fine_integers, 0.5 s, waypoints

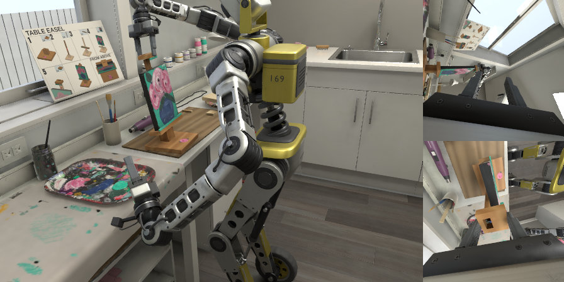R 490 -17 388, -20 23 -95, -98 -9 19, 54. L 236 473 176, 69 -51 52, -29 48 83, 50. Base. Camera -344 1146 617, 40 -82 -40, -91 -42 -4
48988,-1652,38828,-22435,21001,4849,5442,23648,47254,17557,8722,5650,6568,5046,0,0,0

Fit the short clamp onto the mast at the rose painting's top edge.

48704,-1826,37676,-22438,21002,4853,4443,23647,47252,17558,8722,5650,6568,5046,-1,1,4
